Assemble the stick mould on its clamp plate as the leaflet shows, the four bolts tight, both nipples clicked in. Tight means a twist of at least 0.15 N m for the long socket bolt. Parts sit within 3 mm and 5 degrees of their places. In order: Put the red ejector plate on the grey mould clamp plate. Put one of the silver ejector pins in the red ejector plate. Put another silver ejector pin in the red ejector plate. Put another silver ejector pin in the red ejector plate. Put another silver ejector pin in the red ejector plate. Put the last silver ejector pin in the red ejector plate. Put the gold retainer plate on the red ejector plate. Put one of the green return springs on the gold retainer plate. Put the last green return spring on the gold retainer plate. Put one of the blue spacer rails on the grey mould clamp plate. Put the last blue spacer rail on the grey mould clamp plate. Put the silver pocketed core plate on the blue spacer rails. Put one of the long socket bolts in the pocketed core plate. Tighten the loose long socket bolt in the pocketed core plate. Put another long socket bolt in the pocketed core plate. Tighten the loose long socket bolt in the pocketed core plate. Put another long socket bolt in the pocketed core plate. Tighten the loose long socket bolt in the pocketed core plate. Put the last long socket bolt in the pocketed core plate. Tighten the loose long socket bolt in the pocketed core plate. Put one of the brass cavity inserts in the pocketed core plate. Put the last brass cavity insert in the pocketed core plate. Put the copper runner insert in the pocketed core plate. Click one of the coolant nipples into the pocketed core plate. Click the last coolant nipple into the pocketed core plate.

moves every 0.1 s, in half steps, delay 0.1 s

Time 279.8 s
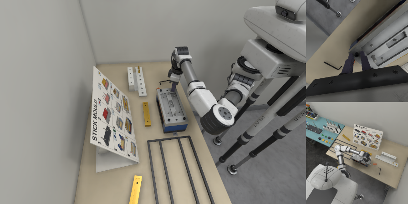C548 R541652413499600500487500401021e566604326

R500500500502374501500
R500500500502376501500
R502500501502374501500
R500502500501374498500
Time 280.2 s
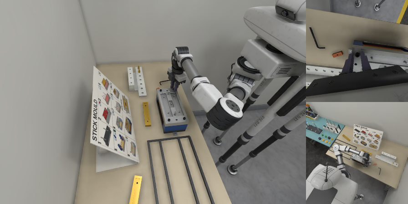C548 R541652413499600500567501426021e569595326

R500500500501374498500
R500500500500376500500e508476502
R500500500500374500500
R500500500502374501500e501504498
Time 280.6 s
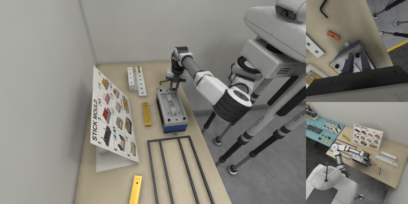C548 R541652413499600500600501504021e571589328

R498498499502374501500e504498499
R500500500502376501500e499512498
R500500500500374500500e502494501
R502500501500374500500e496508499
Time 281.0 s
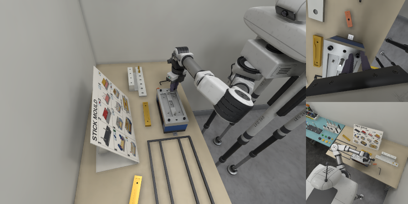C548 R540652413499600500562500579021e571589327

R502500501500374500500e500498500
R500500500500376500500e496508499
R500500500500374500500e501492502
R499500502502374499500e498506499
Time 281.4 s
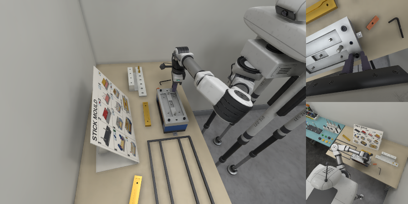C548 R541652412500600499480500598021e571589327

R500500500502374501500e504494499
R498500499500382500479e502494501
R500500500500416500500
R502498501501456498500
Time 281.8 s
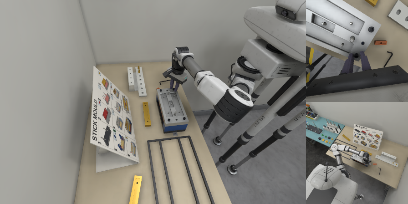C548 R541652412500600500414500551021e571588327

hold
R500500500
hold
hold
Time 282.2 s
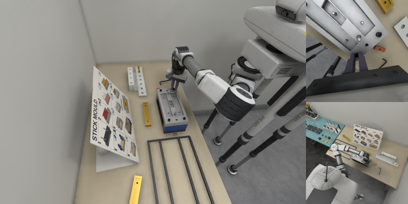C548 R542652412501600500409501541011e572587328

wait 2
R496502501499548502500e489526495
R496502501499596502500
R496502501499624502500
R496502501499628502500
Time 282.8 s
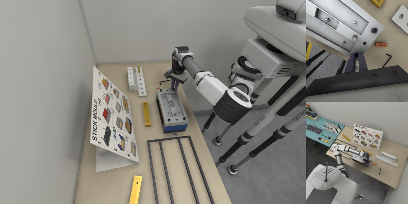C548 R542652412501600500433501574011e569593327

R496502501502628501500e485554496
R496502501502628501500
R496502501501628502500
R495502503501628502500e485548502
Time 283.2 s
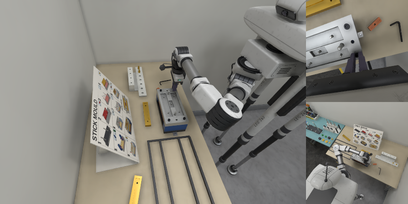C548 R541652412501600500513500599011e567603326

R495502503499628502500
R495504503499628502500e496510501
R495504503501628502500
R495504503502628501500e502498499
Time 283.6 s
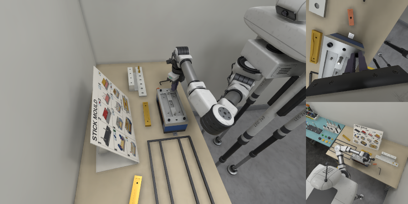C548 R541652413500600499584501554011e565607326

R496504501500628500500e500500500
R496504501500628500500
R496504501501628502500e502502501
R496502501502628501500e503500497
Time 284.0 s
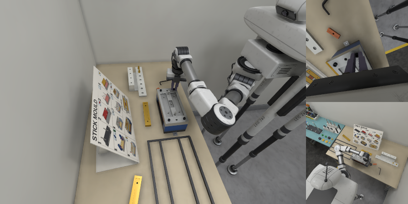C548 R541652413500600500595500470011e565608326

R497502503500628500500
R496502501499628502500e499498502
R496502501499628502500
R496502501501626502500e504492499
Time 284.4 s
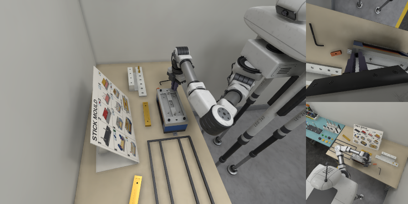C548 R542652413500600500539501408011e565608326

R496502501500626500500e500496500
R496502501499628502500
R496502501499628502500
R496502501499622502515
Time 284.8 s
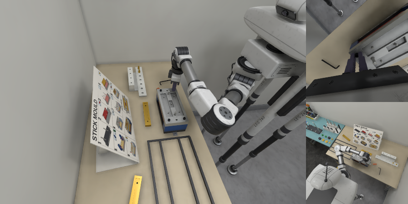C548 R542652413500600501455501411011e564610327

R496502501499586502510
R496502501502544501500
R496502501502516501500
hold
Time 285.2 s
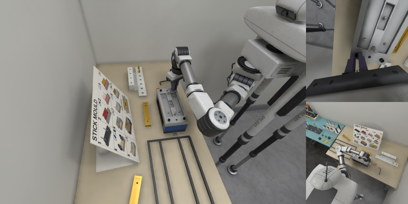C548 R542652413501600501418501443023e563614327

hold
hold
hold
hold
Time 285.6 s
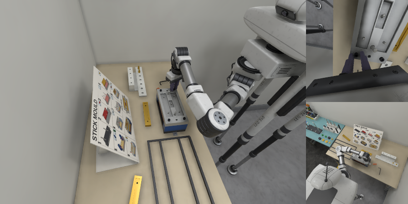C548 R541652413500600501417501445021e563614327

R501500498500452500500
R501500498500404500500
R500500500500378500500
R499500502500376500500
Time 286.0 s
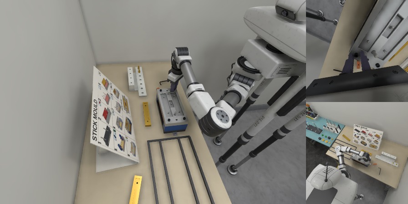C548 R541653413500600501455501411021e565609326

R500500500500374500500
R500500500501374498500
R502500501502376499500
R500500500502376501500
